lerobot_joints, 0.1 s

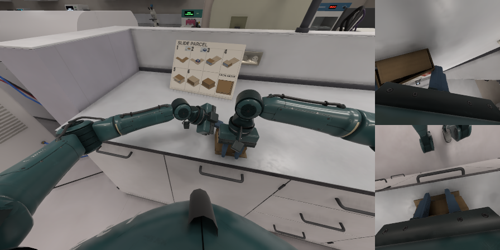R joints 84 40 -87 114 89 -92 80, 387 -126 916, -6 1 -100, 9 100 0, 36. L joints 68 22 -77 93 80 -38 -48, 500 -113 947, 22 -82 -53, 87 -9 49, 0. Torso joints 369. Base. Camera 111 7 1303, 73 6 -68, 8 -100 0
{"right_j1.pos": 84.0, "right_j2.pos": 39.7, "right_j3.pos": -87.2, "right_j4.pos": 114.3, "right_j5.pos": 88.6, "right_j6.pos": -91.5, "right_j7.pos": 79.6, "right_grip.pos": 33, "left_j1.pos": 67.6, "left_j2.pos": 21.9, "left_j3.pos": -76.7, "left_j4.pos": 92.8, "left_j5.pos": 80.2, "left_j6.pos": -38.0, "left_j7.pos": -47.9, "left_grip.pos": 0, "t1.pos": 369.4, "forward.pos": 0.0, "left.pos": 0.0, "turn_left.pos": 0.0}

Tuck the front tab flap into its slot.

{"right_j1.pos": 84.2, "right_j2.pos": 39.9, "right_j3.pos": -87.2, "right_j4.pos": 114.5, "right_j5.pos": 87.8, "right_j6.pos": -91.2, "right_j7.pos": 79.6, "right_grip.pos": 33, "left_j1.pos": 67.4, "left_j2.pos": 21.5, "left_j3.pos": -77.3, "left_j4.pos": 92.1, "left_j5.pos": 80.2, "left_j6.pos": -38.4, "left_j7.pos": -48.2, "left_grip.pos": 0, "t1.pos": 368.8, "forward.pos": 0.0, "left.pos": 0.0, "turn_left.pos": 0.0}
